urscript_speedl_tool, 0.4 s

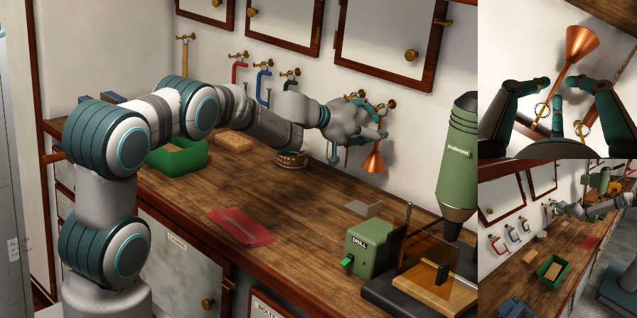R 388 577 1501, 85 31 42, -44 0 90, 36, tips 0 -27 179, 25 15 179, -24 15 179. Camera 758, 2 41 91, 100 -5 0

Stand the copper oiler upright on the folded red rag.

speedl(in_tool([0.000, 0.000, 0.000, 0.00, 0.00, 0.00]), a=5)
rq_move(224)
set_thumb([0.000, 0.016, 0.000])
set_index([-0.011, -0.008, 0.000])
set_middle([0.011, -0.006, 0.000])
